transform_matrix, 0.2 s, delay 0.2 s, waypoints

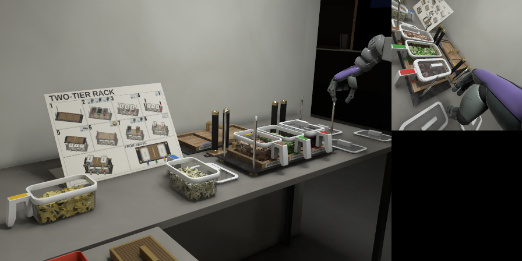R 751 -44 1001, 2 0 -100, 61 80 1, 32, tips 15 25 122, 24 71 123, 6 71 123, -9 32 78, -18 32 70. Base. Camera -539 804 1274, 94 -20 -27, -21 -98 0
matrix: -0.795 0.606 0.016 0.751 0.606 0.795 -0.002 -0.044 -0.014 0.008 -1.000 1.001; gripper: 0.032; thumb: 0.015 0.025 0.122; index: 0.024 0.071 0.123; middle: 0.006 0.071 0.123; ring: -0.009 0.032 0.078; little: -0.018 0.032 0.070
base: 0.000 0.000 0.000

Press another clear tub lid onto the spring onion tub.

matrix: -0.943 0.333 0.005 0.749 0.333 0.943 0.003 -0.054 -0.004 0.004 -1.000 0.961; ring: -0.009 0.031 0.077
